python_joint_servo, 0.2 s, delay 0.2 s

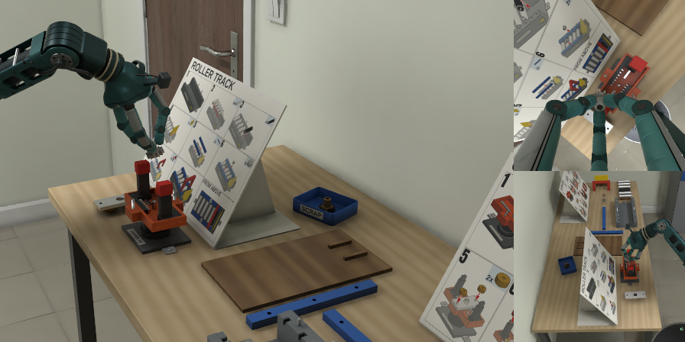R joints 74 2 115 42 -73 130, 283 -359 186, 27 -21 -94, -88 34 -33, 13, tips 0 -14 152, 13 8 152, -13 8 152. Torso joints 840. Base. Camera -615 -1254 646, 75 54 -38, 59 -81 1
arm.servo_j([1.299, 0.036, 1.999, 0.729, -1.282, 2.266])
arm.gripper.move(0.013)
arm.move_thumb(0.000, -0.014, 0.152)
arm.move_index(0.013, 0.008, 0.152)
arm.move_middle(-0.013, 0.008, 0.152)
torso.move(0.840)
base.move(0.000, 0.000, 0.000)

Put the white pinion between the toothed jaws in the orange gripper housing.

arm.servo_j([1.268, 0.210, 1.811, 0.540, -1.460, 2.385])
arm.gripper.move(0.000)
arm.move_thumb(0.000, -0.010, 0.151)
arm.move_index(0.010, 0.004, 0.150)
arm.move_middle(-0.010, 0.005, 0.150)
